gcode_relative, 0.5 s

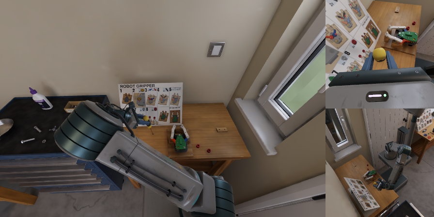R 472 220 176, 29 -72 -63, -93 -37 0, 33. Base. Camera 3 146 770, 68 -3 -73, -5 -100 0

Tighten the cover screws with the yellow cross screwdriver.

G91 G1 X-0.1 Y-1.4 Z-1.9 A17.4 B7.0 C1.1 S30.3
